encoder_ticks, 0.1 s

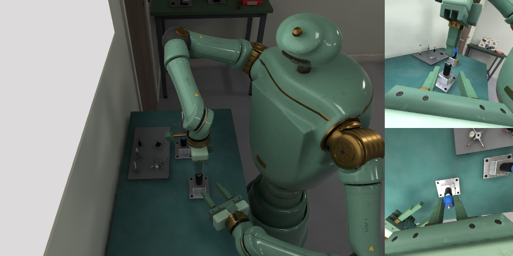R joints 122 12 -111 105 -94 82 -100, 408 -10 127, 0 0 -100, -30 -95 0, 24. L joints 22 46 -32 116 134 -54 122, 400 75 96, 9 -99 -10, -100 -9 0, 44. Torso joints 311. Base. Camera 665 535 895, -29 -65 -70, -91 41 -1
3439,2182,780,3247,981,2985,905,24,2303,2570,1680,3369,3571,1436,3437,44,311,0,0,2048

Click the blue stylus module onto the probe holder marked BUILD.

3431,2177,777,3251,974,2974,861,0,2302,2570,1680,3370,3571,1436,3437,44,311,0,0,2048
